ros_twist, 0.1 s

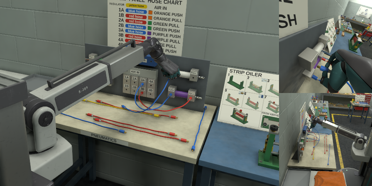R 818 -193 202, 35 14 -93, 17 -98 -9, 0, tips 16 35 107, 20 57 102, 7 32 70, -8 28 63, -17 31 55. Base. Camera -560 -793 719, 80 46 -38, 51 -86 4

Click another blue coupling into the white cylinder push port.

twist: {linear: {x: 0.000, y: 0.000, z: 0.000}, angular: {x: 0.00, y: 0.00, z: 0.00}}
gripper: {position: 0.000}
thumb: {thumb_x: -0.014, thumb_y: -0.040, thumb_z: 0.030}
index: {index_x: -0.019, index_y: 0.031, index_z: 0.031}
middle: {middle_x: 0.000, middle_y: 0.000, middle_z: 0.000}
ring: {ring_x: 0.000, ring_y: 0.000, ring_z: 0.000}
little: {little_x: 0.000, little_y: 0.000, little_z: 0.000}
cmd_vel: {linear: {x: 0.000, y: 0.000}, angular: {z: 0.00}}
